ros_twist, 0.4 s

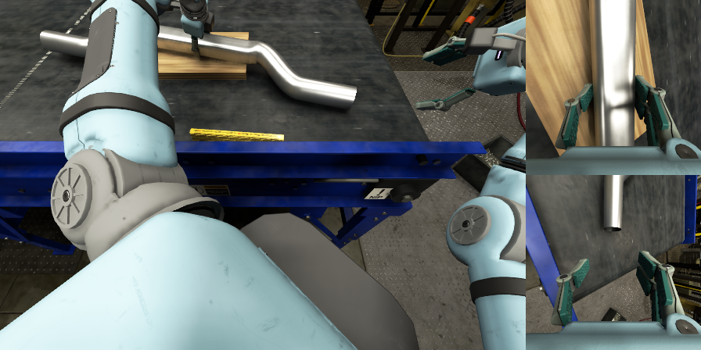R 557 81 176, 33 58 -75, 69 40 61, 78. L 440 708 65, 24 51 -82, 77 41 49, 63. Camera 69 48 435, 37 37 -85, 71 -71 0

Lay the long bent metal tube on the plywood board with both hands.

right_twist: {linear: {x: 0.000, y: -0.001, z: 0.000}, angular: {x: 0.00, y: 0.00, z: 0.00}}
right_gripper: {position: 0.078}
left_twist: {linear: {x: -0.002, y: 0.023, z: 0.001}, angular: {x: 0.00, y: -0.01, z: -0.01}}
left_gripper: {position: 0.053}
